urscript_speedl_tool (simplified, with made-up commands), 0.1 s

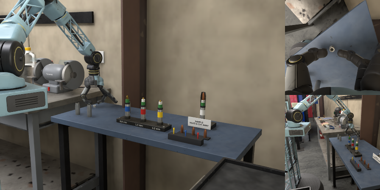R -288 427 1780, 0 100 0, 95 0 32, 26, tips 0 -26 157, 30 125 157, 0 24 160, -30 124 157. Camera 449, 0 20 98, 100 0 0

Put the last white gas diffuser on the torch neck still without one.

speedl(in_tool([0.000, 0.001, 0.042, 0.00, 0.00, 0.00]), a=5)
rq_move(219)
set_thumb([0.000, 0.014, -0.010])
set_index([0.000, -0.039, 0.029])
set_middle([0.000, -0.039, -0.019])
set_ring([0.000, -0.028, 0.029])
